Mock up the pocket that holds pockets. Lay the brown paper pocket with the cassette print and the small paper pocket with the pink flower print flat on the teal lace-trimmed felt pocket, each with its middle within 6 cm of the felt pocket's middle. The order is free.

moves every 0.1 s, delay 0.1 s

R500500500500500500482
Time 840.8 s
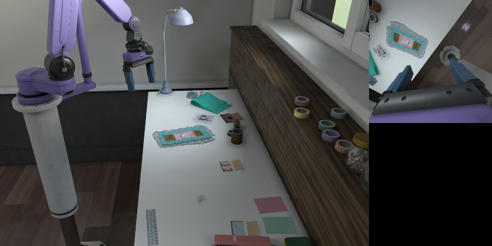C530 R458622540510599489435499424094e412518518

R508504496501507499500
R519509489503517496500
R528514484504525494500
R533517482505529493500
R537518481507531492500
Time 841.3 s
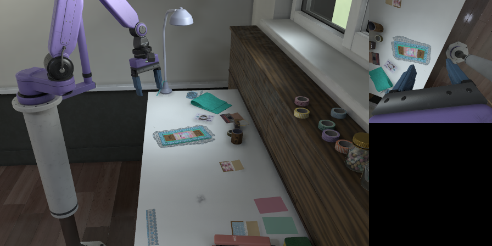C530 R467627535514599490416506445076e418520518

R539519480508532492500
R541521479509533491500
R542523478510533490500
R543524478512533490500
R543525478513533490500
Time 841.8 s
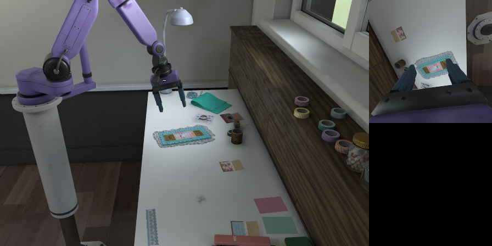C530 R492640522526596496404526513076e438530515

R543525477514533489500
R543525478515532489500
R538523481514527490500
R530518485512521492500e516524485
R525515488511517493500
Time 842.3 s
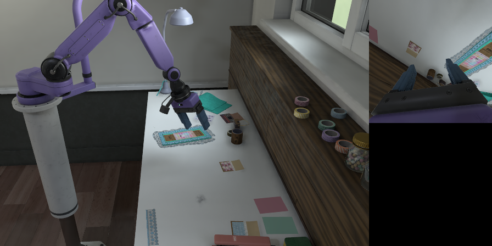C530 R512653511542591502432530566076e452544507

R526515487511517493500
R530519486514519492500
R532522484517521491500
R531522485518520491500
R529520486517518491500
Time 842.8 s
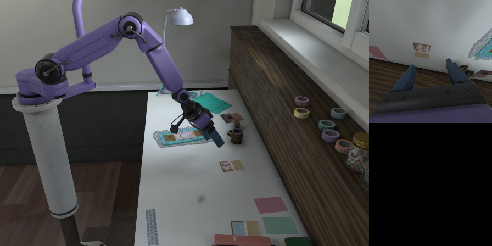C530 R526663504555583507461518590076e458556501

R526518488516515492500
R521515490513512494500
R511508495507506496500
R503502499
hold
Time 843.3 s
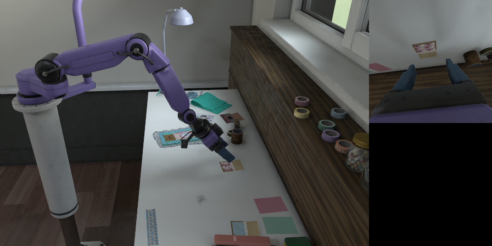C530 R537671499566574512483500598076e464571495

hold
R505511498500501500500
R510521496500502500500
R509523497
R506520499
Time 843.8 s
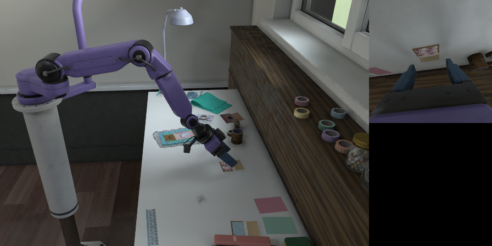C530 R540678498566574511484500599076e466578495

R503515501
R501509500
R500504499
hold
hold
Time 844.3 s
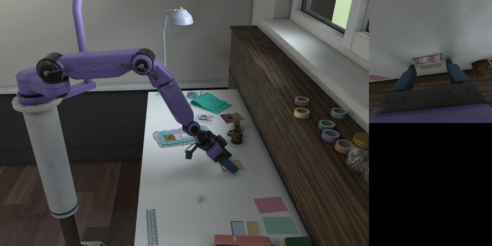C530 R541682498566574511484500599076e467583495

R500501499500500501480
hold
R500500500
hold
hold
hold
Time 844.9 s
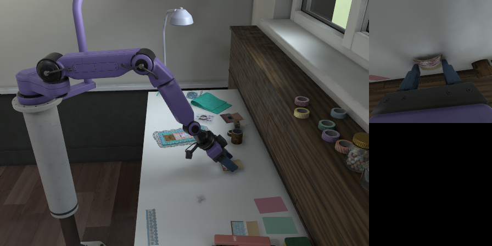C530 R541682498566574511484500599056e467583495

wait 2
R499493500
R497484499
R493475498
R489472498
R492481500
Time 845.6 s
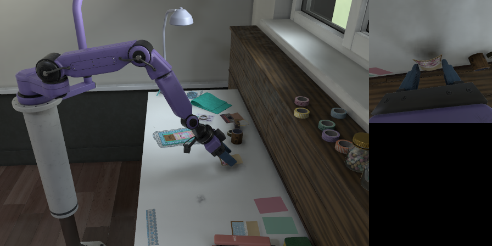C530 R538672498566574511484500599056e464572495

hold
R500500500
hold
R499500502
R493499514
R487497528500499500500
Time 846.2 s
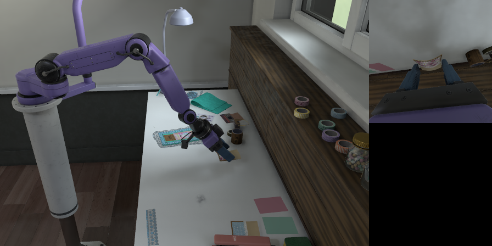C530 R536671499566575511484500599056e464570496

R482496539500497500500
R478496545500497500500
R476496548500497501500
R476495549499496501500
R476496549500496501500
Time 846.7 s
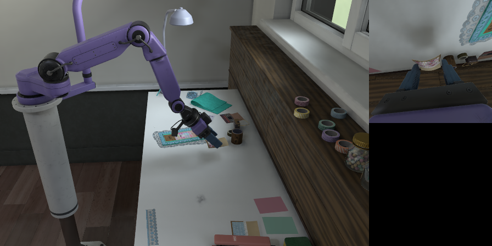C530 R525668522565575514480500598056e462562513

R476498549500496501500
R477502548500496501500
R478508546500497501500
R481519538500498500500
R486527529
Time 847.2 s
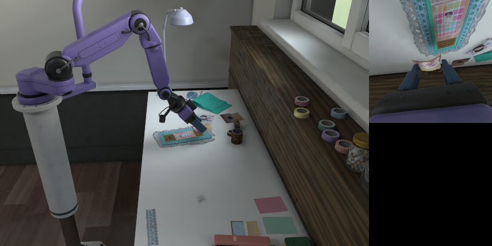C530 R513669545563576517473500596056e460560529

R492526516
R497520507
R499511501
hold
R500500500
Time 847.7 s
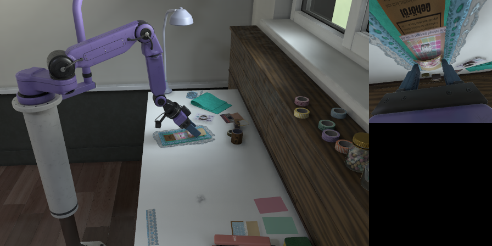C530 R509680554563576518473500596056e462571538

hold
R500500500500500500520
hold
R500501500
hold
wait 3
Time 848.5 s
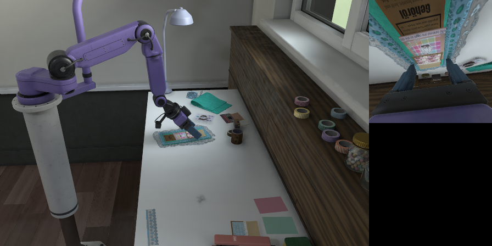C530 R509680554563576518472500596076e462571538

hold
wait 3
Re494501495
Re490502493
Re491502493
Re491502494
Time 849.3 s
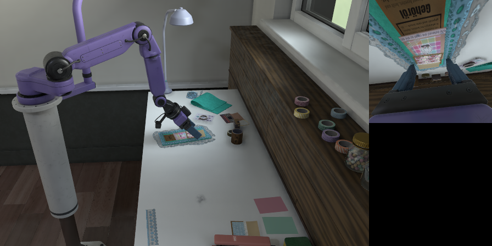C530 R509680554563576518472500596076e459572536

Re491503493
Re491503493
Re491503493
Re491503493
Re491504493
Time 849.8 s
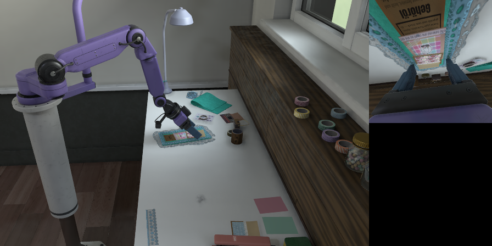C530 R509680554563576518472500596076e454574533

R500499500500500500518e491503493
R502489502e492494495
R507477506
R517474515
R527477524
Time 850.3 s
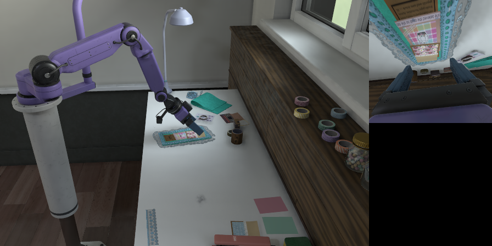C530 R513673557563576518472500596094e451569532

R534485530
R538493533500500499500
R538499534
R538502533
R533503529500500499500
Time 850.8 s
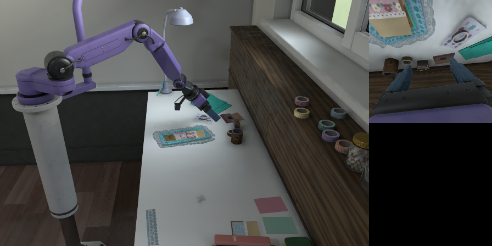C530 R533669575563575518472500596094e461573545

R526503523e510516519
R523502520e508515517
R520502516
R512501511500500499500
R507501506
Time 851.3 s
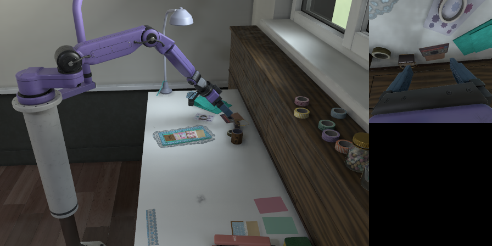C530 R544670585564575518472500596094e465579554

R506500505
R505500504
R505501504
R505501505
R505500504
